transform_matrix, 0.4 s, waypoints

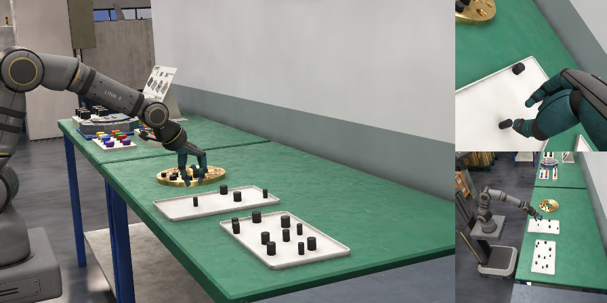R 536 53 71, 1 0 -100, 98 21 1, 12, tips 13 22 104, 13 57 105, 5 36 62. Base. Camera 71 -1336 441, 37 91 -20, 92 -38 -5
matrix: -0.209 0.978 0.009 0.536 0.978 0.209 0.000 0.053 -0.002 0.009 -1.000 0.071; gripper: 0.012; thumb: 0.013 0.022 0.104; index: 0.013 0.057 0.105; middle: 0.005 0.036 0.062
base: 0.000 0.000 0.000

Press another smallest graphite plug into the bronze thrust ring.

matrix: -0.201 0.980 -0.002 0.535 0.980 0.201 -0.004 0.049 -0.004 -0.003 -1.000 0.059
